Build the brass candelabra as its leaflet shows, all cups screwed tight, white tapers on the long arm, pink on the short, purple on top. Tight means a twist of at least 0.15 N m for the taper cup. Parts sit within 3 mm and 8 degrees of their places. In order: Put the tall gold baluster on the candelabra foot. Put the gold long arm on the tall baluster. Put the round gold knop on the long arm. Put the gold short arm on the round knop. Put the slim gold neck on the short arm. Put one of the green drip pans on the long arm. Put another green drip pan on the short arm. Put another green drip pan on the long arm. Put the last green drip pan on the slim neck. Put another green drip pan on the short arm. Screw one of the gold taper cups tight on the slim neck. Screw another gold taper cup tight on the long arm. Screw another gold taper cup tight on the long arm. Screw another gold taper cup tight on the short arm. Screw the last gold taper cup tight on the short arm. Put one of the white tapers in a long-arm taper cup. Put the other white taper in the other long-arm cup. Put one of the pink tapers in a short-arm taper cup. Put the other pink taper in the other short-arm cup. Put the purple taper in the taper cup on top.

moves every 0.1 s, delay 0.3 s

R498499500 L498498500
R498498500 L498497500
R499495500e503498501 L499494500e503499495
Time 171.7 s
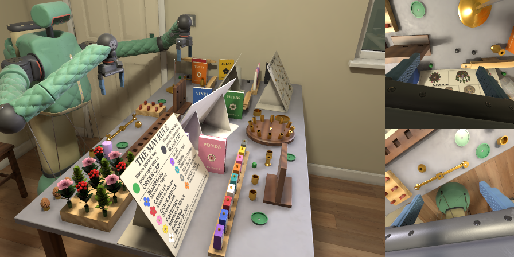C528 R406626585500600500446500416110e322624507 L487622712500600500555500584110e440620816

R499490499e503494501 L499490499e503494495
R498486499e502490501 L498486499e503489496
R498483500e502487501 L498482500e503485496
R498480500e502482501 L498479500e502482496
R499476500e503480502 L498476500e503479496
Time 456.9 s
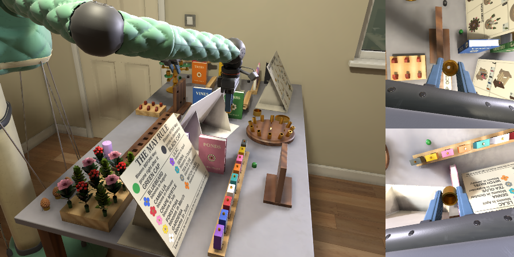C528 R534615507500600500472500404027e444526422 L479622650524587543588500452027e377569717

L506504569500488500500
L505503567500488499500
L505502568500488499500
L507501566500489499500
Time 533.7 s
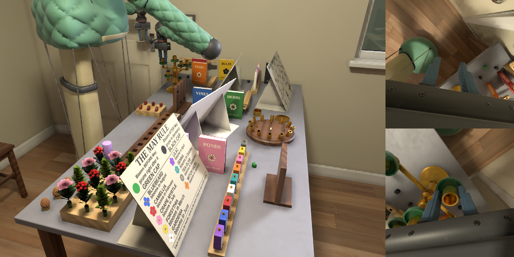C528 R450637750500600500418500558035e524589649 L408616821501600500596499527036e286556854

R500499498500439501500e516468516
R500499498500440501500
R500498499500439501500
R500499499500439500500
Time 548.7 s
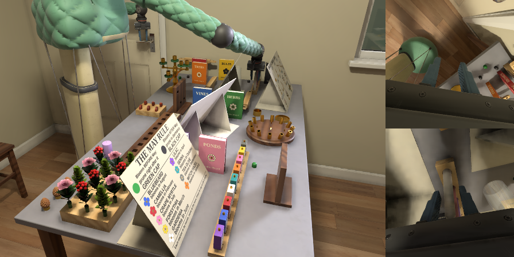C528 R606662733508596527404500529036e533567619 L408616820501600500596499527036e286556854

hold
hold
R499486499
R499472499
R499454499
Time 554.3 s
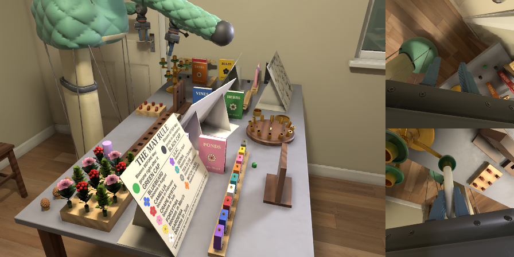C528 R461617716476596487547500412016e533563611 L408616821501600500596499527036e286556854

R500505499
R499504499
R499503500
R499503499
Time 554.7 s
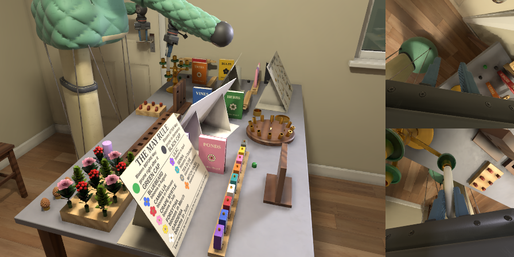C528 R460619715476596487547500412016e532565611 L408616821501600500596499527036e286556854

R499502499
hold
hold
R500499499
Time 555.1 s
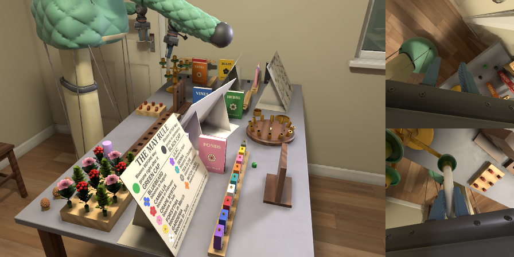C528 R460621715476596487547500412016e532565611 L408616821501600500596499527036e286556854

R500500499
R500506499
R500511500
R500511500
R500507499501500500515
hold
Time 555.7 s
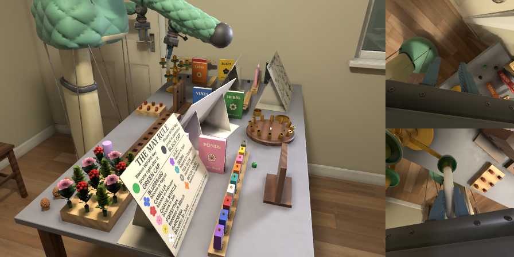C528 R460623716476596487547500412016e531566611 L408616821501600500596499527036e286556854

R500501499
hold
R500498499
R500490499
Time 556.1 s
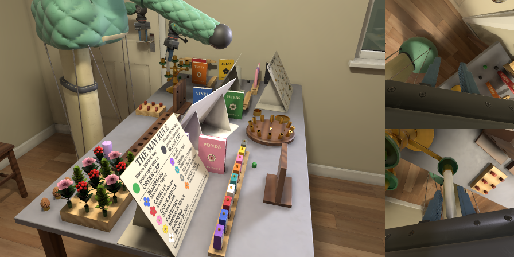C528 R460625716475596487547500412031e531567610 L408616821501600500596499527036e286556854

R503481500500501500500
R516477505500504499500
R532479511501507499500
R547484518501510498500
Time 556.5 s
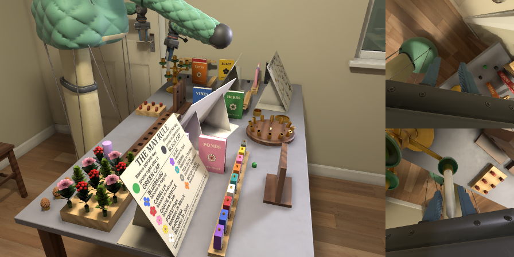C528 R461622716475596487547500412031e532566610 L408616821501600500596499527036e286556854

R558489522501513498500e507482499
R564493524501515498500
R565495524501516497500
R563496524501517496500
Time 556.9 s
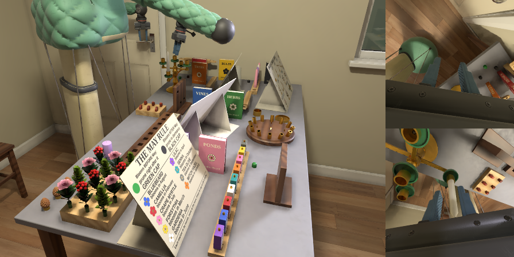C528 R479615723476597492534500406031e534559608 L408616821501600500596499527036e286556854

R562496523501518496505
R564496523501519496500
R564497522500519496500
R564498522500520496500
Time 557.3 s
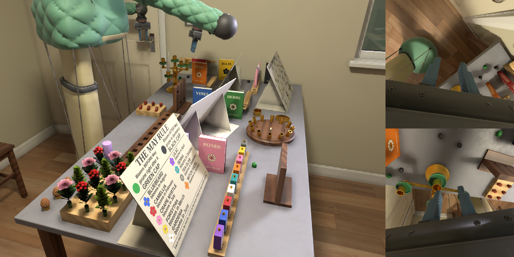C528 R506614733479598498510500401031e536555609 L408616821501600500596499527036e286556854

R562500521500520496500
R562500522499520495500
R564500523499521495500
R565499523499521495500
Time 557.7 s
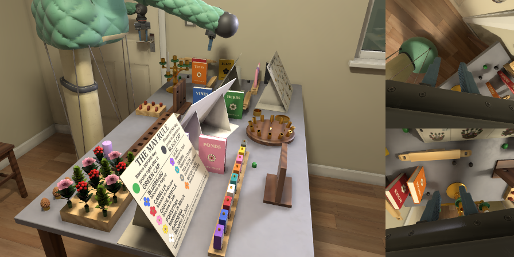C528 R534614743483599503482500402036e538554614 L408616821501600500596499527036e286556854

R563499521499520496500
R563500522499520496500
R564504523498520496500
R562506522498519496500
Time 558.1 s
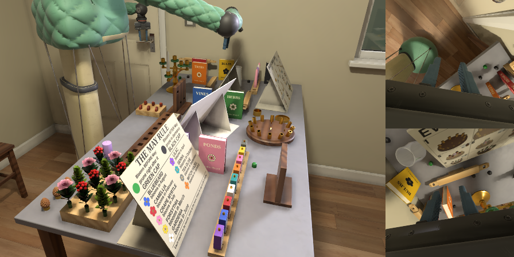C528 R561614752490599505454500411036e540555625 L408616821501600500596499527036e286556854

R563508521498518496500
R563511521498518496500
R561517521498517496500
R557524520498515497500
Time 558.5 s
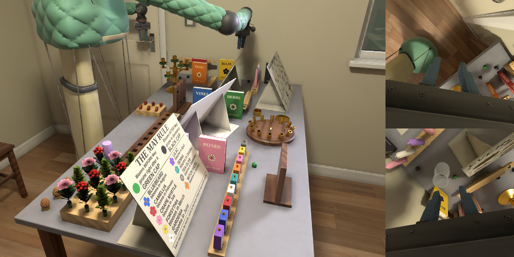C528 R585616760494600504433499425036e541555637 L408616821501600500596499527036e286556854

R550530517498513497500
R535532513498511497500
R522532508498508497500
R511526504499505498500
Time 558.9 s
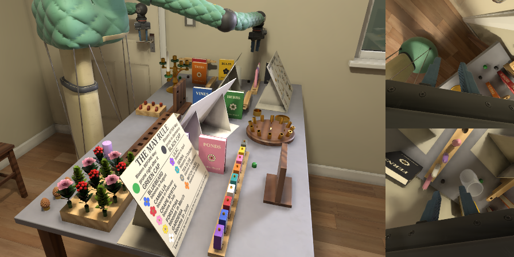C528 R610624769497600502418499443036e541555658 L408616821501600500596499527036e286556854

R504519501500503499500
R500510499
hold
R499499499500500499500
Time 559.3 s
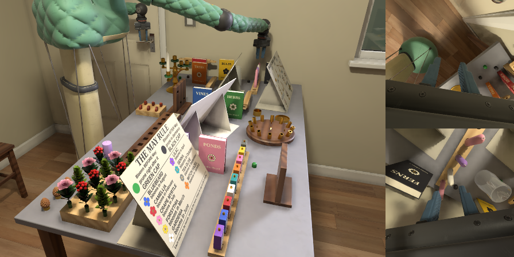C528 R619637772499600500412499452036e538557675 L408616821501600500596499527036e286556854

hold
R499502499
R497513499
R495527498
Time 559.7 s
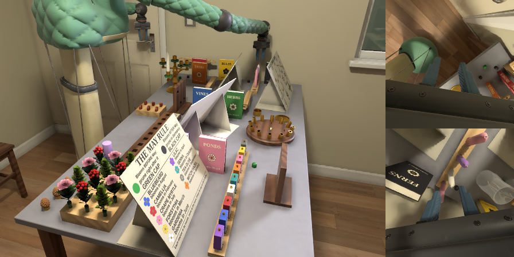C528 R619639772500600500412500452036e537558676 L408616821501600500596499527036e286556854

R495538499
R497542498
R499537498
R499528497
